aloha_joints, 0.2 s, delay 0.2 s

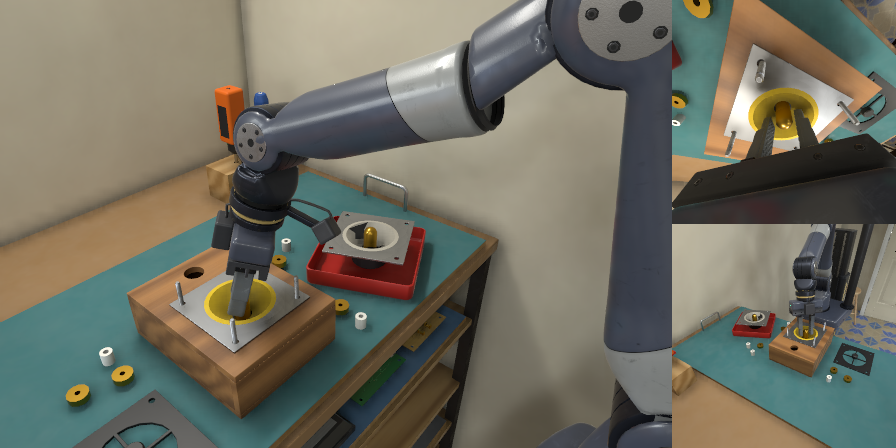R joints -17 27 86 11 55 -40, 513 177 93, 16 21 -96, -79 61 0, 31. Torso joints 430. Camera 67 421 511, 62 -58 -53, -68 -73 0
[-0.300, 0.465, 1.495, 0.192, 0.967, -0.701, 0.28, 0.430]

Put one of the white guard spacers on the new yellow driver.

[-0.283, 0.388, 1.427, 0.154, 1.140, -0.565, 0.30, 0.430]
